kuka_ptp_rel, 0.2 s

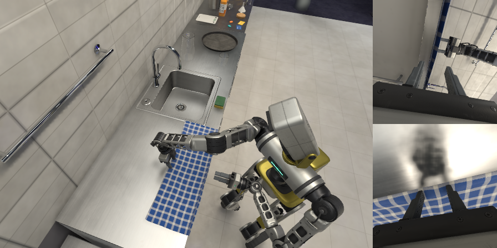R joints 110 -9 129 75 57 79 -6, 471 -348 16, -18 18 -97, -71 -71 0, 48. L joints 26 12 -94 116 -56 -55 -13, 286 -166 14, 70 -71 -1, 2 0 100, 45. Torso joints 404. Camera 699 195 1096, -31 -54 -78, -89 46 3

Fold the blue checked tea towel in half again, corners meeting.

R: PTP_REL {A1 0.58, A2 -1.10, A3 0.26, A4 2.16, A5 0.36, A6 -0.78, A7 -0.78}
R: GRIP(46.9)
L: PTP_REL {A1 0.00, A2 -0.02, A3 0.00, A4 0.02, A5 0.02, A6 -0.02, A7 -0.05}
